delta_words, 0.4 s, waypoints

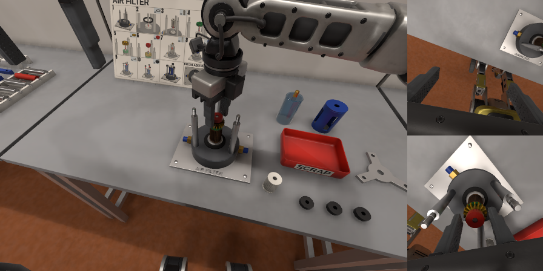R 32 284 298, 0 100 0, 68 0 74, 42. L -204 109 233, 0 100 0, 100 0 -9, 110. Base. Head 5 50. Camera 423, 0 77 64, 100 0 0

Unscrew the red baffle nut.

R left 1 up 1 away 1 cw 3 B500500500 E500499
